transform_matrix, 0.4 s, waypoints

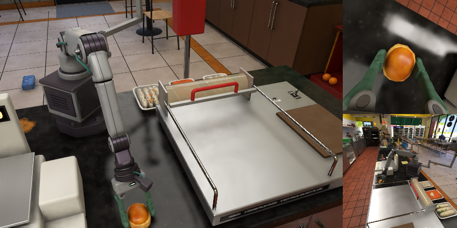R 450 -311 22, 35 -25 -90, -57 -82 0, 61. Camera 750 -704 707, -37 73 -58, 89 45 0
matrix: 0.741 -0.571 0.354 0.450 -0.515 -0.821 -0.247 -0.311 0.432 0.001 -0.902 0.022; gripper: 0.061

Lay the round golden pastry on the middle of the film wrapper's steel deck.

matrix: 0.740 -0.568 0.361 0.454 -0.514 -0.823 -0.241 -0.299 0.434 -0.007 -0.901 0.061; gripper: 0.058
